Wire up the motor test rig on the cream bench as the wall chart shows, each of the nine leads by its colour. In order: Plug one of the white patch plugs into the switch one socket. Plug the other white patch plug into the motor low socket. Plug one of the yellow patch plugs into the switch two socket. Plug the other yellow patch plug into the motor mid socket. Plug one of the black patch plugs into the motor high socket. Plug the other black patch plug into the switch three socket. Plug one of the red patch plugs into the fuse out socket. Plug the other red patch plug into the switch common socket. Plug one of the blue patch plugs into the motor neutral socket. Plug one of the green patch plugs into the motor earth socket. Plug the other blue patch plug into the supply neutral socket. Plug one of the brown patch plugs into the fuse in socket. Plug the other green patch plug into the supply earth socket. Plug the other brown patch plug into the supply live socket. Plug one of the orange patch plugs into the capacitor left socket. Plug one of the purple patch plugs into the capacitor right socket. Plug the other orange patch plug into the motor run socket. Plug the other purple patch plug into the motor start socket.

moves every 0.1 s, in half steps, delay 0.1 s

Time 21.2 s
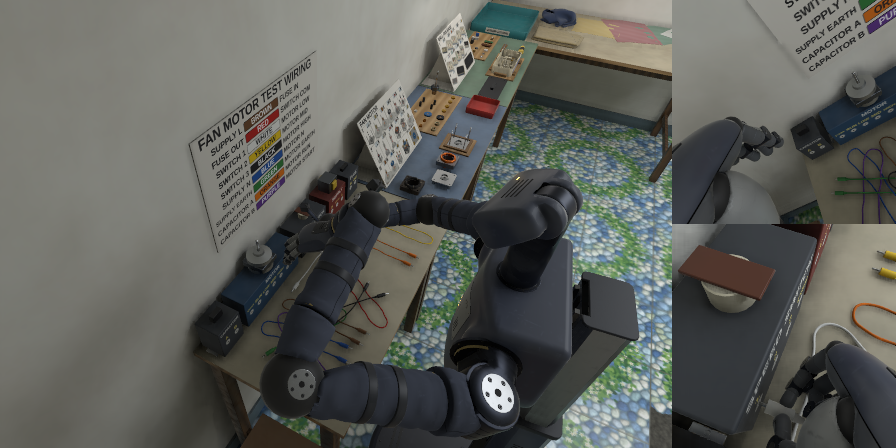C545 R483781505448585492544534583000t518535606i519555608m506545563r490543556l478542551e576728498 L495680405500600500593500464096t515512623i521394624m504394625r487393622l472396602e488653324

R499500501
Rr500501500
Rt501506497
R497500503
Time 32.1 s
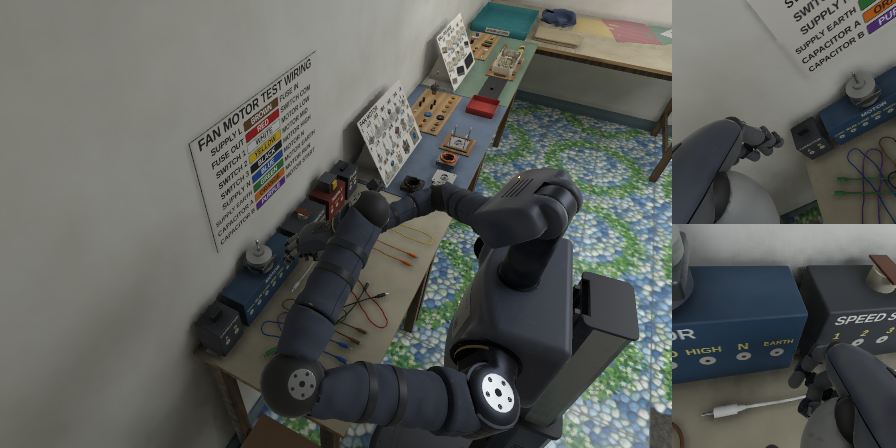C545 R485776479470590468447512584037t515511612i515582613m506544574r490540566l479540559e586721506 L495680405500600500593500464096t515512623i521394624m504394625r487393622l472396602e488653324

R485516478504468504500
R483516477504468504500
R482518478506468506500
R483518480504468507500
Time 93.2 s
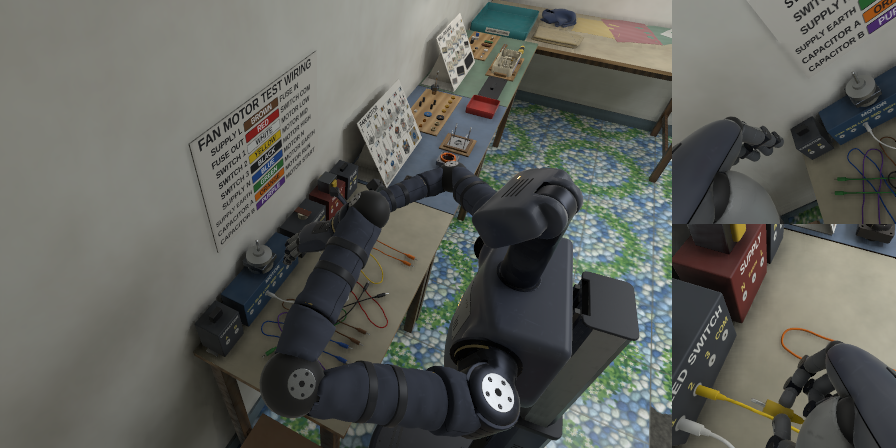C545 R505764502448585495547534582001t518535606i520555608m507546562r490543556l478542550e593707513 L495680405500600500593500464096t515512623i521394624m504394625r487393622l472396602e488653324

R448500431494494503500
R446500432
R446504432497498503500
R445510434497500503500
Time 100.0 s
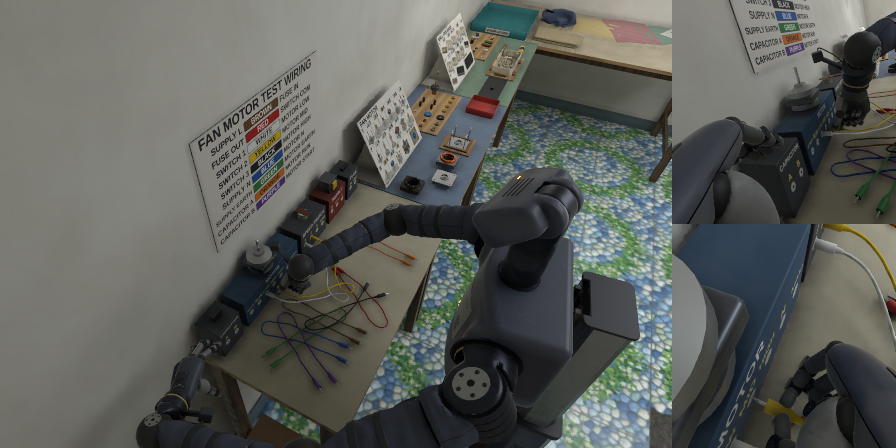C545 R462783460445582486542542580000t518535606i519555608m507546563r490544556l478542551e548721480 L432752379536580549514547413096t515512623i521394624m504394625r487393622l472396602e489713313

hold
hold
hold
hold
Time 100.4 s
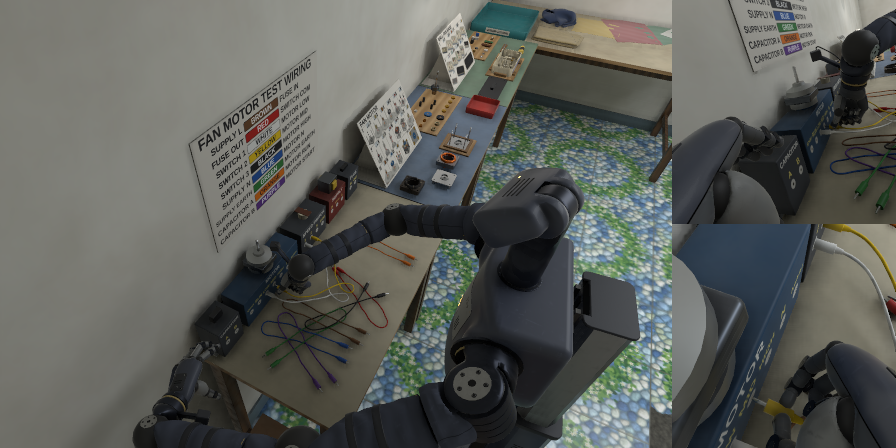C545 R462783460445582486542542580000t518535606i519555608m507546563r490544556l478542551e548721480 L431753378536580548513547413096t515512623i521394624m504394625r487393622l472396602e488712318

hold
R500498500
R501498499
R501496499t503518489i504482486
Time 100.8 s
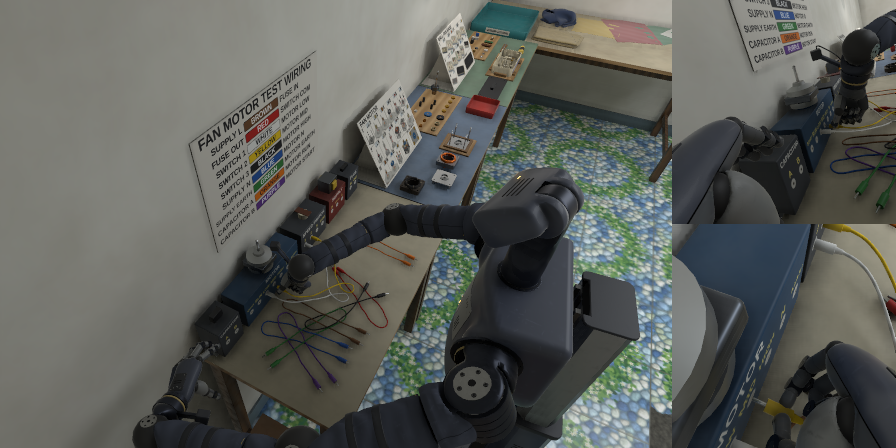C545 R462782460445582486542542580000t518535606i519555608m507546563r490544556l478542551e548721480 L431753378536580548513547413096t515512623i521394624m504394625r487393622l472396602e488712318

Rt503514492i503486490m500500499r500500499l500501499
Rt502509495i502490493
R499500501t501509496i502491494
R497500503
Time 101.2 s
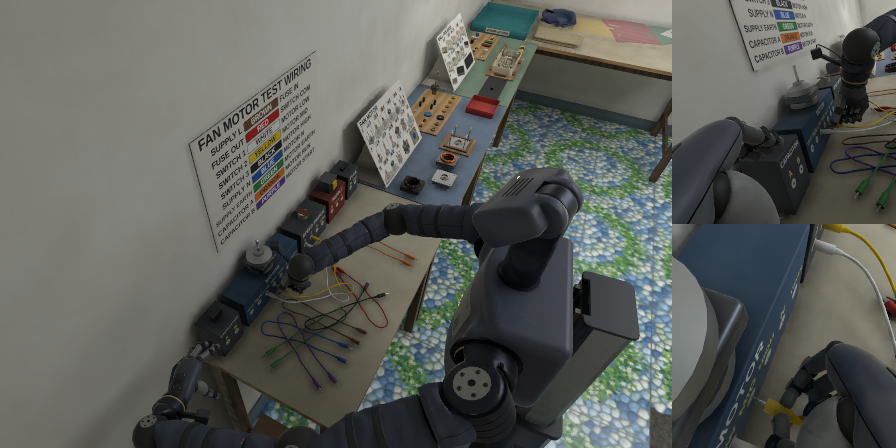C545 R462782460445582486542542580000t519535606i519555608m507546562r490544555l478543550e548721481 L431753378536580548513547413096t515512623i521394624m504394625r487393622l472396602e488712318

R497500503l500499501
R497500503
R497500503
R497500503
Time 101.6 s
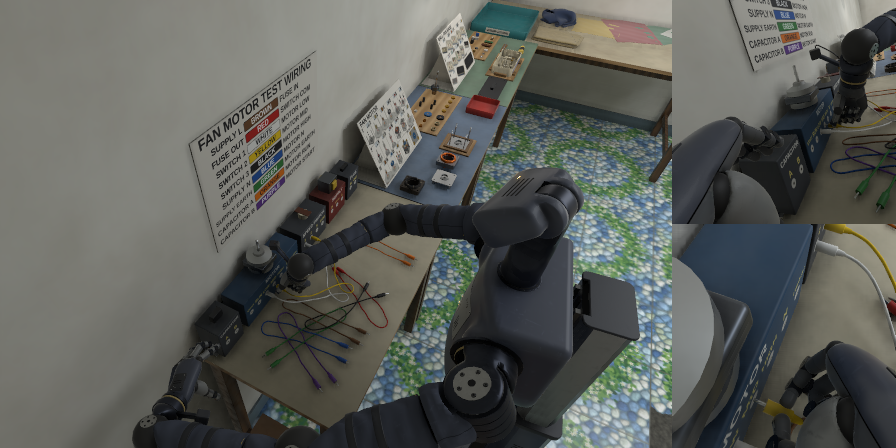C545 R461782461445582486542542580000t518535606i519555608m507546562r490544555l478542551e548721480 L431753378536580548513547413096t515512623i521394624m504394625r487393622l472396602e488712318

R494500503t502511494i502489492m500500501r500500501
R494498503t503513493i503487491
R500500500t503515492i503485490
Rt503517490i502483487
Ri504483488
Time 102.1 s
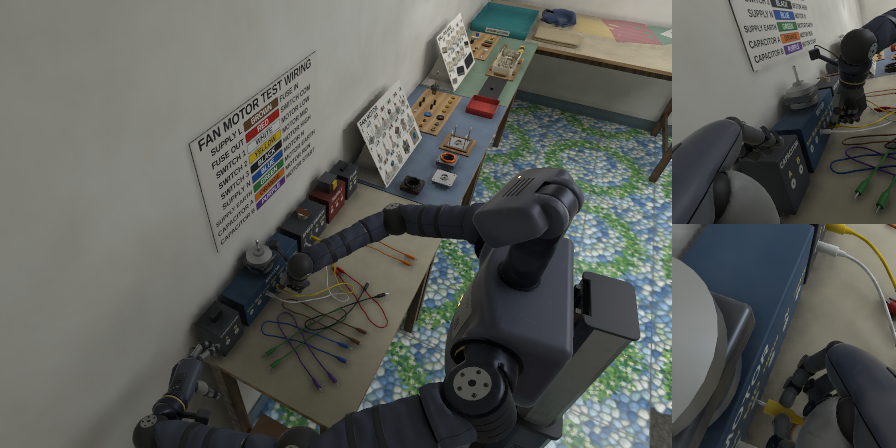C545 R461782461445582486542542580000t518535606i519555608m507546563r490544556l478542551e548721480 L431753378536580548513547413096t515512623i521394624m504394625r487393622l472396602e488712318

hold
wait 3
R499500501t503520488i505481486
R497498503
R497498506
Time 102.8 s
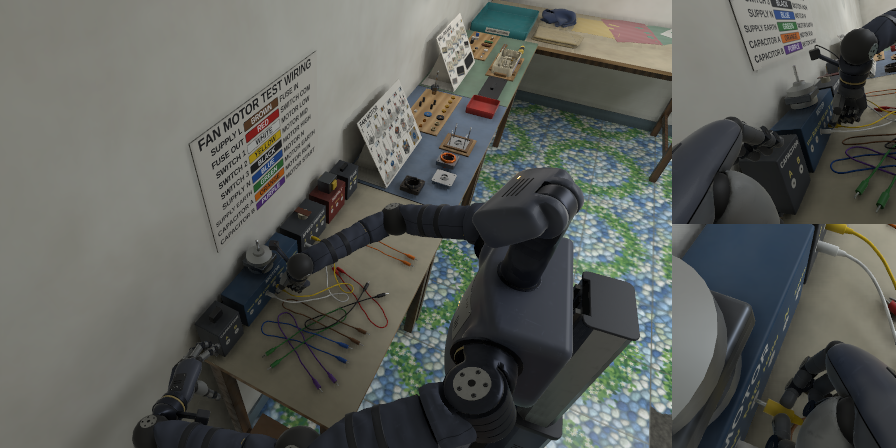C545 R461782461445582486542542580000t519535606i519555608m507546563r490544556l478542551e548721480 L431753378536580548513547413096t515512623i521394624m504394625r487393622l472396602e488712318

R497498506
R496496507
R494496508
R494496508
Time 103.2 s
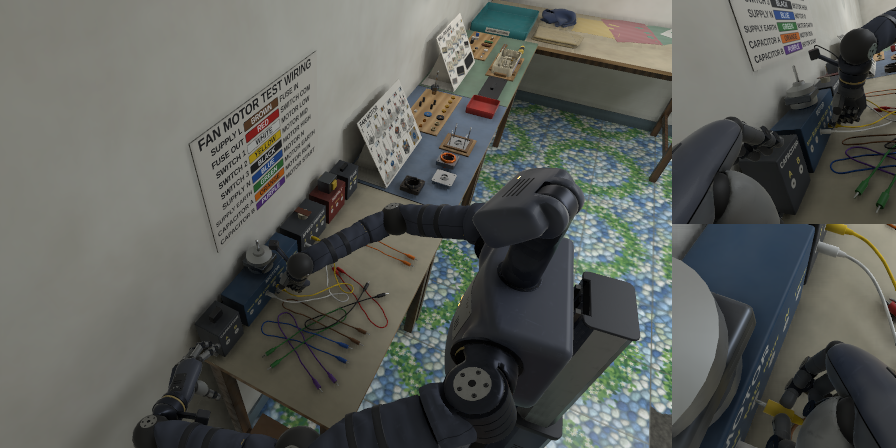C545 R461782461445582486542542580000t518535606i519555608m507546563r490544556l478542551e548721480 L431753378536580548513547413096t515512623i521394624m504394625r487393622l472396602e488712318

R491496508
R490498510
R491500508
R489500508
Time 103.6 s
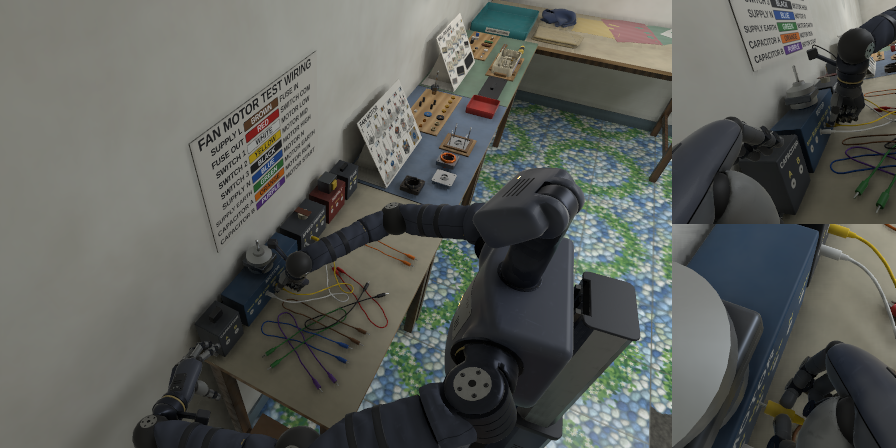C545 R460781462445582486542542580000t517535606i519555608m507546563r490544556l478542551e547720480 L431753378536580548513547413096t515512623i521394624m504394625r487393622l472396602e488712318

R487500510
R486500511
R484500512
R483500511
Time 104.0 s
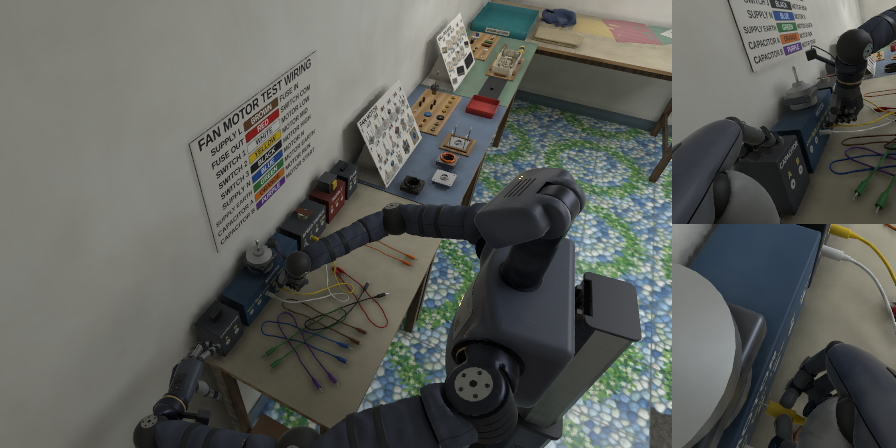C545 R460781462445582486542542580000t516535606i519555608m507546563r490544556l478542551e547720480 L431753378536580548513547413096t515512623i521394624m504394625r487393622l472396602e488712318

R481500512t504520487
R481500512
R480502514
R479502512
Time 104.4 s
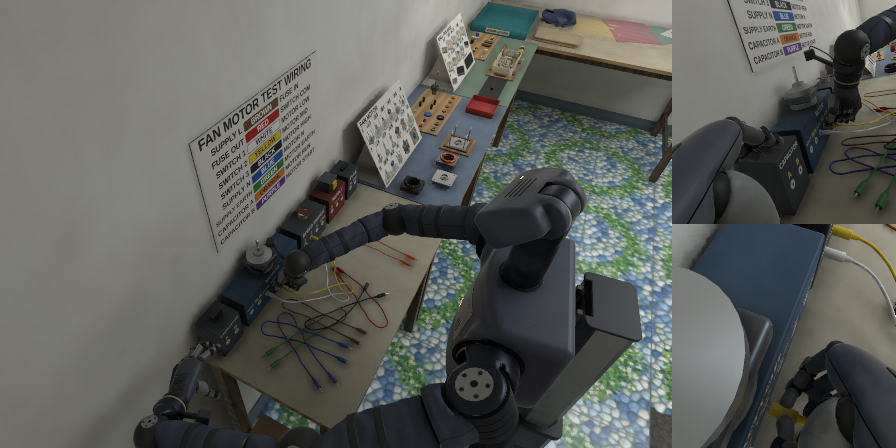C545 R459781463445582486542542580000t515535606i519555608m507546563r490544556l478542551e546720479 L431753378536580548513547413096t515512623i521394624m504394625r487393622l472396602e488712318

R477500514
hold
hold
R486502508
R489502508
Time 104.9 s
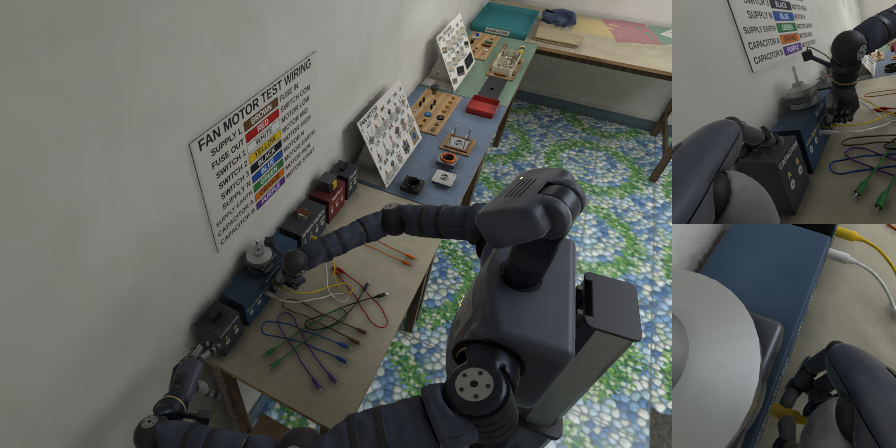C545 R458781463445582486542542580000t514536605i519555608m507546563r490544556l478542551e546720479 L431753378536580548513547413096t515512623i521394624m504394625r487393622l472396602e488712318

R491502505
R496502504
R497502503
R499502501
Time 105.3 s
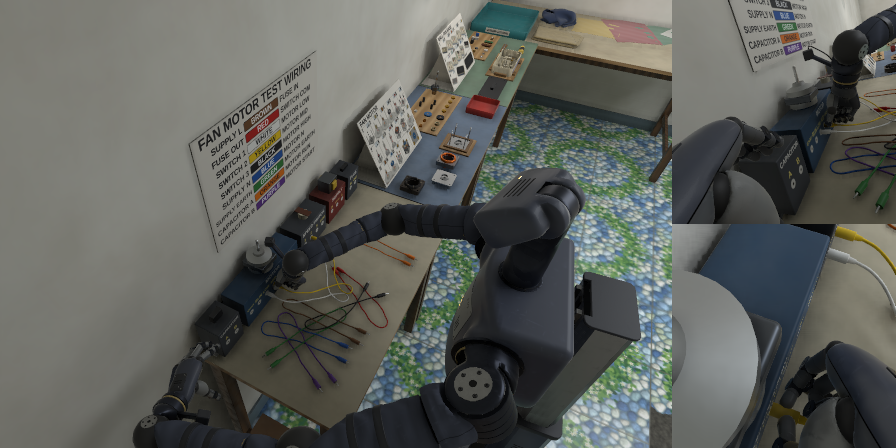C545 R458781463445582486542542580000t514535606i519555608m507546563r490544556l478542551e546720479 L431753378536580548513547413096t515512623i521394624m504394625r487393622l472396602e488712318

R503502500
R504502499
Rt505519488i504483487
Rt504515491i503485490
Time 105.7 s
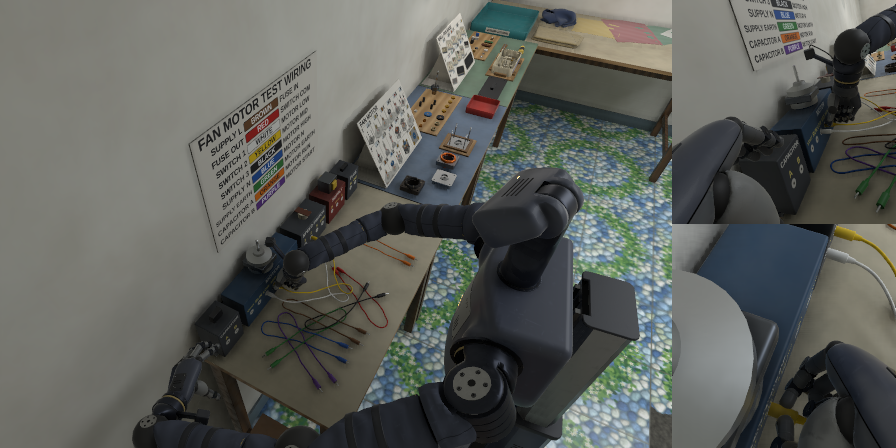C545 R458781463445582486542542580000t515535606i519555608m507546563r490544556l478542551e546720480 L431753378536580548513547413096t515512623i521394624m504394625r487393622l472396602e488712318

Rt504517489i504484488
Rt504519488i504482487
Rt504520487i504481486
hold
Rt503516491i503485490
Rt501506497i501494497
Rt500499500i500501500
Rt500498500i500502500
Rt500496501i500503500
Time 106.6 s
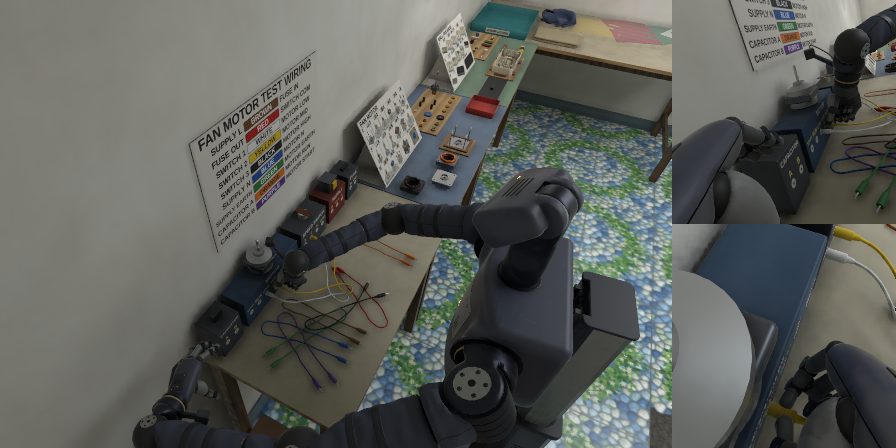C545 R459781463445582486542542580001t516535606i519555608m507546563r490544556l478542551e546720480 L431753378536580548513547413096t515512623i521394624m504394625r487393622l472396602e488712318

Rt500495500i499504499
Rt500491500i498511499m500499505r500498503l501499504
Rt501492500i499509500m500498507r500499503l501499503
Rt501498500m500498507r500499505l501498506
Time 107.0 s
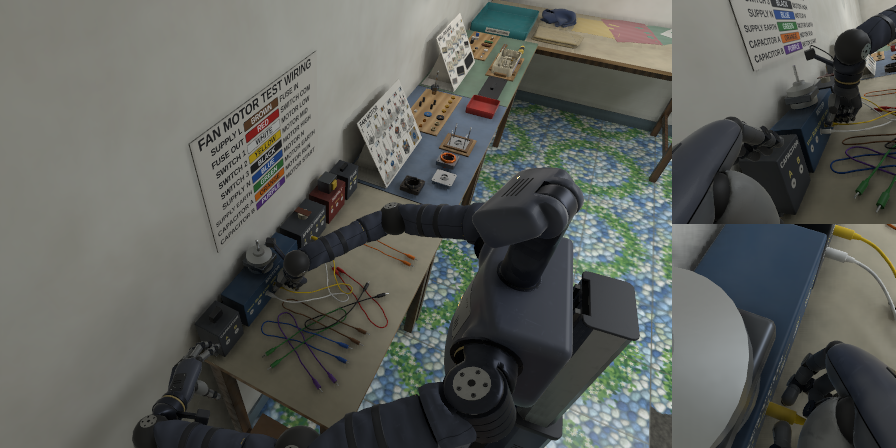C545 R459781463445582486542542580010t516528606i518561607m507545564r490543557l478541552e547720480 L431753378536580548513547413096t515512623i521394624m504394625r487393622l472396602e488712318

Rt501502500i500501500m500500506r500499503l500500503
Rt501503500m500500504r500497504l500500503
Rm500500503r500498504l500500502
hold
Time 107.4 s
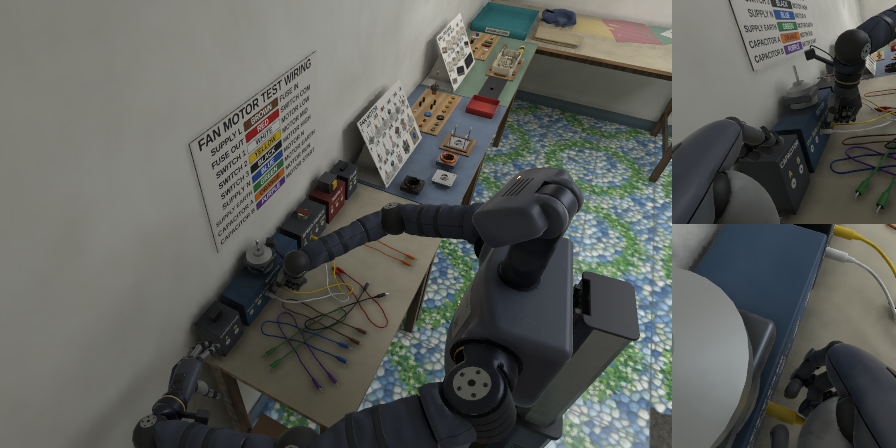C545 R459781463445582486542542580014t517526606i518567608m507544572r490541562l478540557e547720480 L431753378536580548513547413096t515512623i521394624m504394625r487393622l472396602e488712318

Rr500500502
Rr500501502l501500501
hold
hold
R511484500l500499501
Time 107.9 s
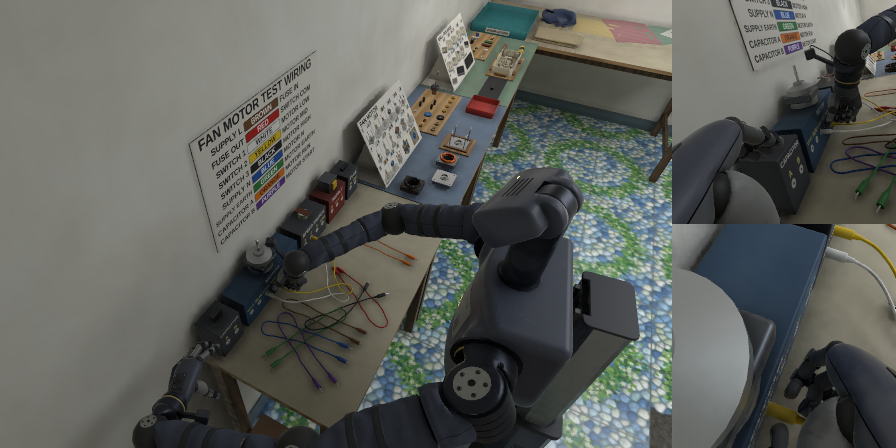C545 R459781463445582486542542580013t517527607i517567608m507543574r490540566l479540559e547720480 L431753378536580548513547413096t515512623i521394624m504394625r487393622l472396602e488712318

R525466500
R545458507500502500500
R562460510499506499500
R569470511500516500500
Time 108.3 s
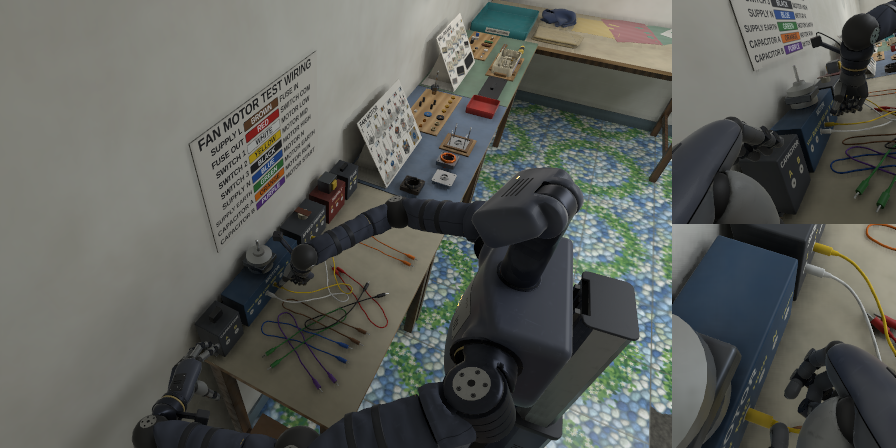C545 R466774464445582487543542580013t517527607i517567608m507543574r490541566l479539560e550718485 L431753378536580548513547413096t515512623i521394624m504394625r487393622l472396602e488712318

R568482510501526499500
R559490507501532499500e518500516
R549492502501534499500e505490511
R544494505501534496500e500484508
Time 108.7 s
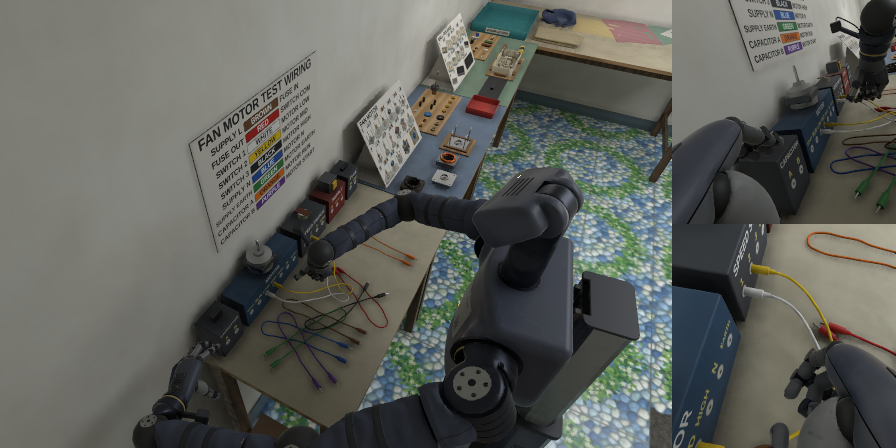C545 R480770466443582499558541570013t517527607i517567608m507543574r490541566l479539560e557718492 L431753378536580548513547413096t515512623i521394624m504394625r487393622l472396602e488712318

R542496506501532496500e498484507
R540496504501532499500e498482507
R541496502500534497500e496484507
R540496504501534496500e496484507
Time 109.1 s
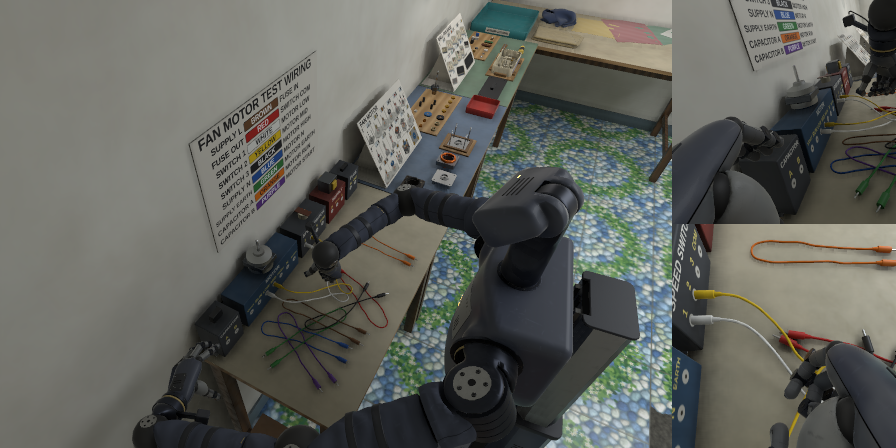C545 R489769468446583513574540554013t517527607i517567608m507543574r490541566l479539560e557715494 L431753378536580548513547413096t515512623i521394624m504394625r487393622l472396602e488712318

R538498502501532496500e497484506
R541498499501532496500e497484503
R542500498503532494500e497486503
R542506498502532493500e496488504
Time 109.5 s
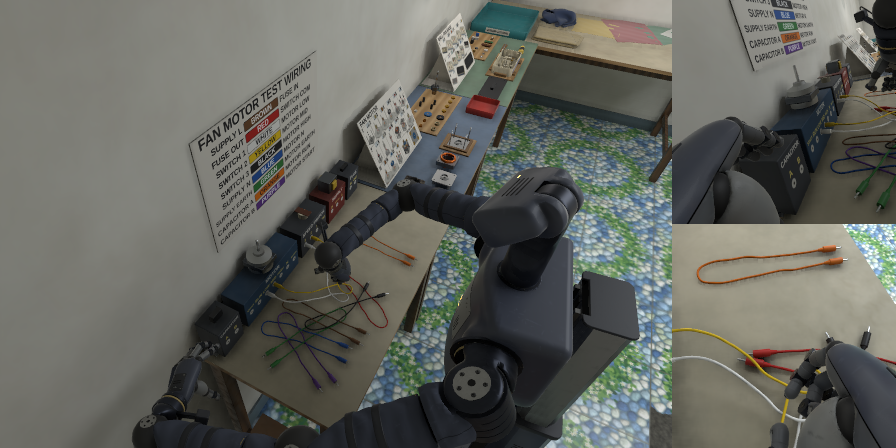C545 R498769469454584527587537534013t517527607i517567608m507543574r490541566l479539560e556711495 L431753378536580548513547413096t515512623i521394624m504394625r487393622l472396602e488712318

R541508497502532493500e496488504
R540508498502532490500e496488501
R540510498500530489500e496488499
R537514498500530489500e494490500
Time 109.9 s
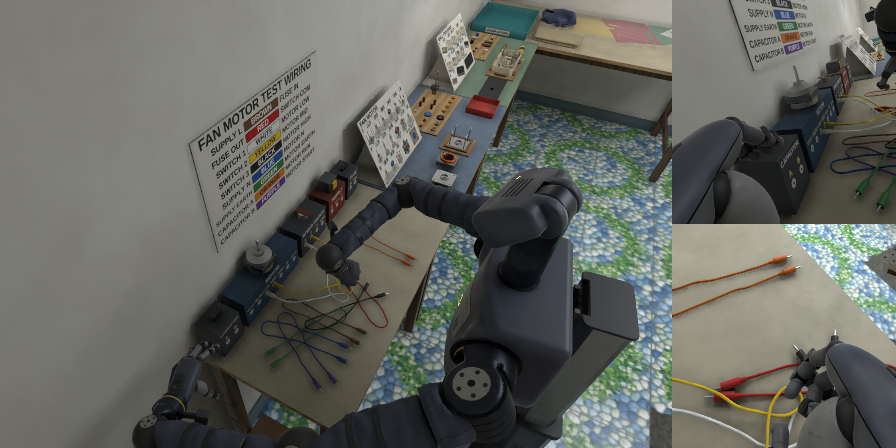C545 R508770469467586538594531512013t517527607i517567608m507543574r490541566l479539560e555708496 L431753378536580548513547413096t515512623i521394624m504394625r487393622l472396602e488712318

R535518499500530489500e494492500
R534518498500530486500e494492497
R533518496499530484500e494492497
R531520495496530484500e494494497
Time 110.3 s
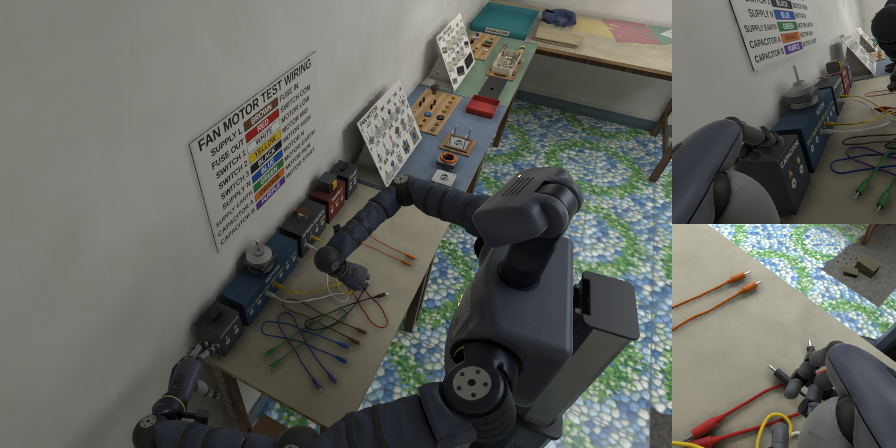C545 R516774468485588544597522490013t517527607i517567608m507543574r490541566l479539560e554706496 L431753378536580548513547413096t515512623i521394624m504394625r487393622l472396602e488712318

R531520495496528484500e496496499
R528522495496528484500e496496499
R527524496493528484500e496500499
R521522496495524486500e500506497
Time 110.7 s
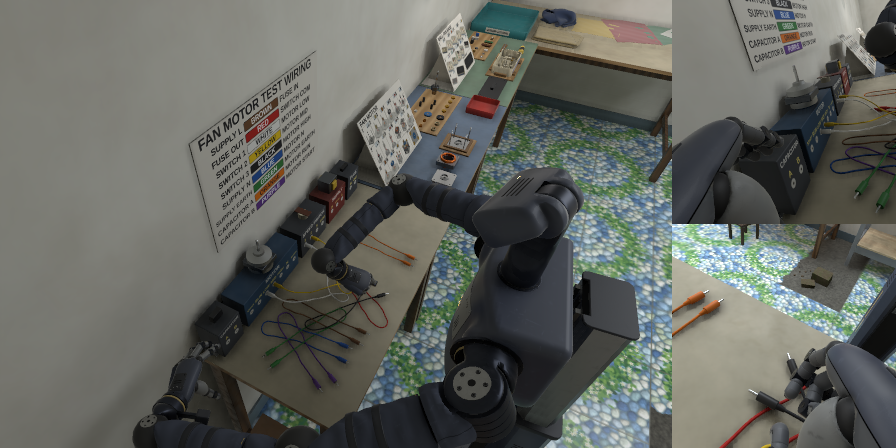C545 R524779467505590543595510469013t517527607i517567608m507543574r490541566l479539560e553705495 L431753378536580548513547413096t515512623i521394624m504394625r487393622l472396602e488712318

R518520496495520489500
R513516496495514491500
R509510497497510494500
R504504499
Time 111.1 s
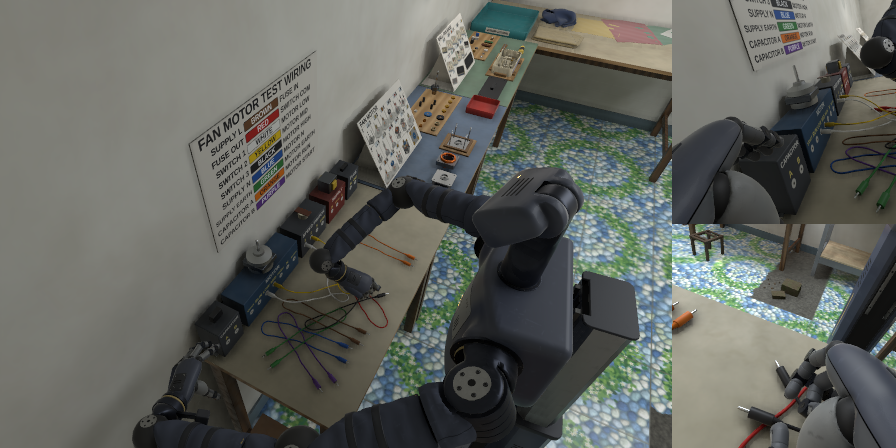C545 R528783466518591538590501456013t517527607i517567608m507543574r490541566l479539560e553708494 L431753378536580548513547413096t515512623i521394624m504394625r487393622l472396602e488712318

hold
hold
R503508506
R505516509500498500500
R507520510
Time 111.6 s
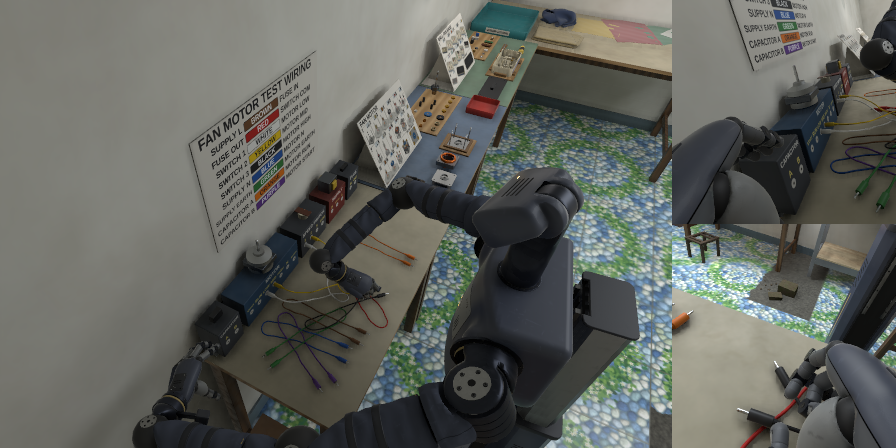C545 R528784467519591538589500455013t517527607i517567608m507543574r490541566l479539560e554708494 L431753378536580548513547413096t515512623i521394624m504394625r487393622l472396602e488712318

R505518511500498500500
R505518511
R505516509500498500500
R504510504
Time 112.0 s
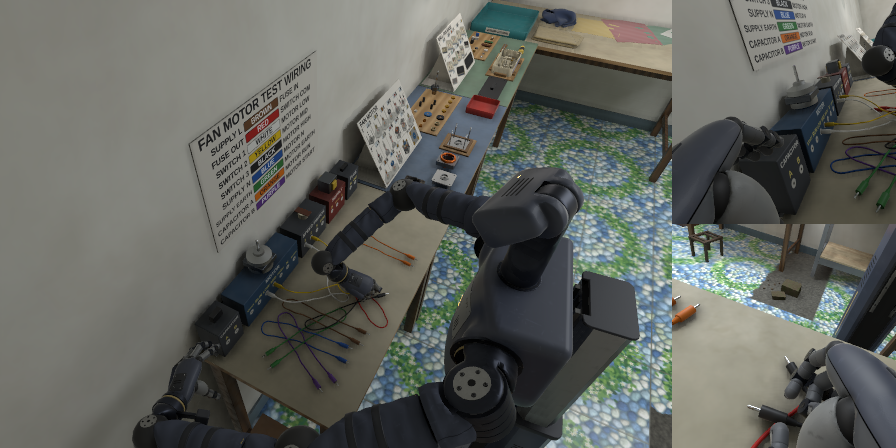C545 R530788469519591538590500456013t517527607i517567608m507543574r490541566l479539560e555710494 L431753378536580548513547413096t515512623i521394624m504394625r487393622l472396602e488712318

hold
hold
hold
R500500500
R500504503
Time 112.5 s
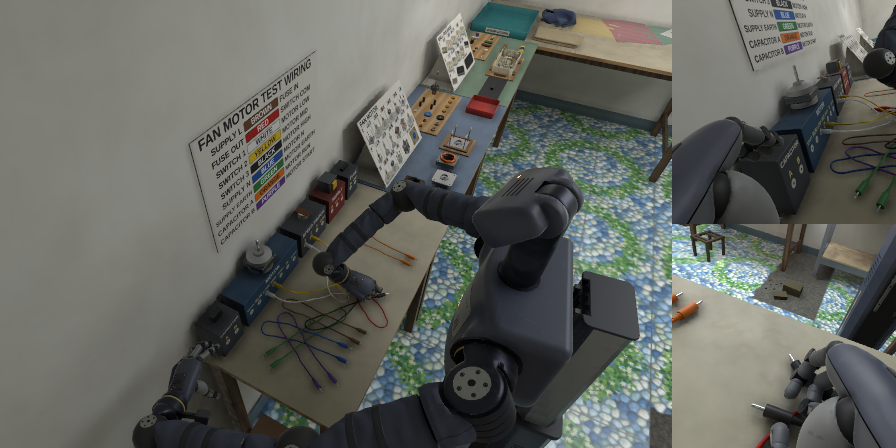C545 R530790470518591538590500457013t517527607i517567608m507543574r490541566l479539560e555711494 L431753378536580548513547413096t515512623i521394624m504394625r487393622l472396602e488712318

R500506503
R500506500
hold
R500504500
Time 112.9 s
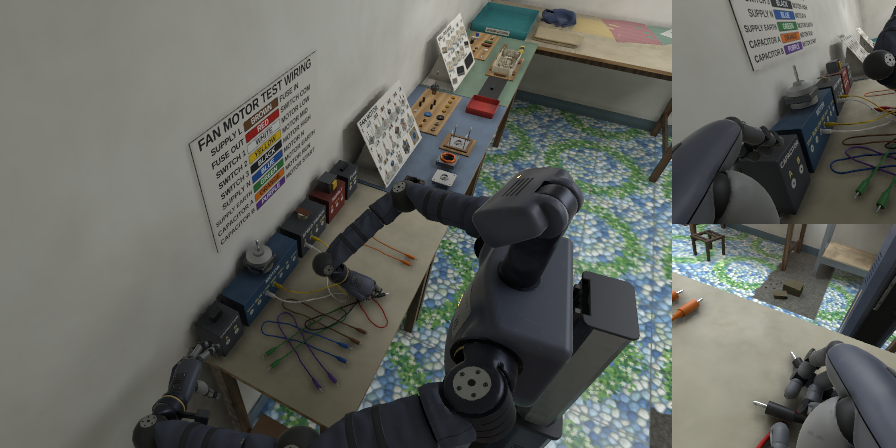C545 R530791470518591538590500457013t517527607i517567608m507543574r490541566l479539560e555711494 L431753378536580548513547413096t515512623i521394624m504394625r487393622l472396602e488712318

R500504500
R500504497
R501504499
R500504500
